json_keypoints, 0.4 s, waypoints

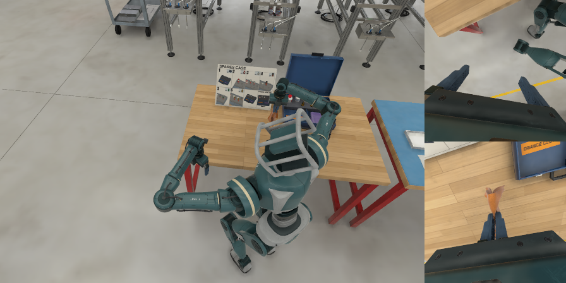R 448 -384 181, 0 0 -100, -66 -75 0, 4. L 361 247 167, 0 0 -100, -97 -26 0, 110. Base. Camera -264 564 1272, 52 -34 -79, -55 -84 0
{"right": {"points": [447.3, -383.7, 300.8, 455.7, -374.4, 180.8, 439.4, -392.7, 180.7]}, "left": {"points": [360.8, 246.9, 287.4, 298.1, 230.3, 167.4, 423.3, 263.7, 167.3]}, "base": [0.0, 0.0, 0.000]}

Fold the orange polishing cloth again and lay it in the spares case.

{"right": {"points": [450.1, -379.9, 300.7, 458.5, -370.7, 180.7, 442.3, -388.9, 180.7]}, "left": {"points": [360.9, 247.0, 287.3, 298.2, 230.4, 167.3, 423.4, 263.8, 167.3]}, "base": [-2.1, -0.9, 0.006]}
